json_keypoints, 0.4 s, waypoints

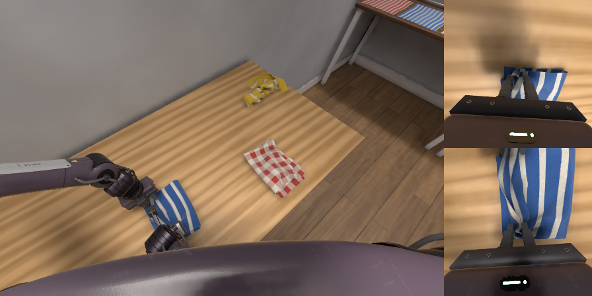R 264 158 849, 24 14 -96, 50 -86 0, 18. L 399 233 845, 7 -14 -99, 50 -85 16, 24. Base. Head -6 57. Camera 124 -4 1593, 54 -6 -84, -10 -100 0
{"right": {"points": [235.6, 141.8, 964.0, 254.9, 174.4, 848.6, 273.9, 141.9, 848.8]}, "left": {"points": [390.1, 249.7, 963.1, 410.0, 214.6, 848.0, 388.1, 252.2, 841.1]}, "base": [0.0, 0.0, 0.000], "head": [-0.099, 0.999]}

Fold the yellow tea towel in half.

{"right": {"points": [225.4, 159.7, 965.3, 234.2, 209.1, 854.1, 256.6, 172.1, 848.0]}, "left": {"points": [376.6, 272.3, 968.1, 388.0, 252.3, 848.3, 366.0, 290.9, 848.0]}, "base": [0.1, -0.2, 0.000]}
